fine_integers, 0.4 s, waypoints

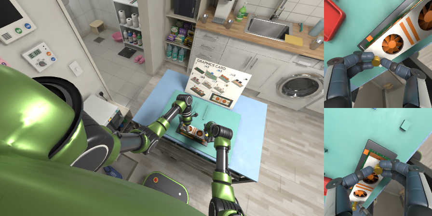R 520 -90 76, -1 0 -100, -84 -55 1, 12, tips 0 -18 130, 12 11 131, -12 12 131. L 517 75 76, 0 0 -100, -71 -70 0, 11, tips 0 13 130, 12 -16 131, -12 -14 131. Base. Camera 95 31 956, 47 24 -85, 46 -89 0
52010,-9029,7646,27585,-14908,-79,1244,0,-1840,12960,1151,1070,13100,-1152,1158,13144,51721,7491,7575,28954,-12154,87,1104,0,1301,12989,1151,-1584,13052,-1152,-1444,13134,0,0,0

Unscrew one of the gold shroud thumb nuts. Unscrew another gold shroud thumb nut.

51889,-8841,7676,31278,-2508,-60,0,0,-851,12423,1151,356,12681,-1152,397,12657,52058,7415,7523,31460,699,-61,0,0,524,12471,1152,-852,12795,-1152,-765,12710,11,9,2
